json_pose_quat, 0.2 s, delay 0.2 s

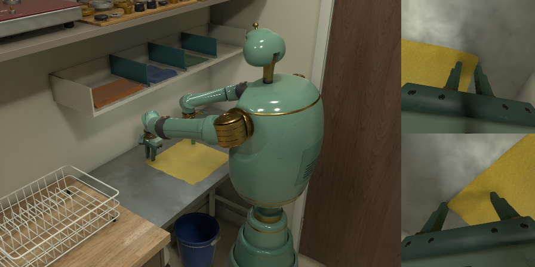R 570 -165 888, -1 -1 -100, -89 46 1, 86. L 601 99 889, 9 4 -100, 100 0 9, 27. Base. Camera -619 1250 1919, 54 -69 -48, -79 -62 -1
{"right": {"position": [0.570, -0.165, 0.888], "rotation": [0.008, 0.519, -0.855, 0.000], "gripper": 0.086}, "left": {"position": [0.601, 0.099, 0.889], "rotation": [0.018, 0.705, 0.708, 0.043], "gripper": 0.027}, "base": [0.000, 0.000, 0.000]}

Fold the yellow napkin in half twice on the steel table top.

{"right": {"position": [0.578, -0.166, 0.900], "rotation": [0.009, 0.614, -0.789, 0.009], "gripper": 0.060}, "left": {"position": [0.600, 0.101, 0.900], "rotation": [0.004, 0.711, 0.702, 0.030], "gripper": 0.038}}
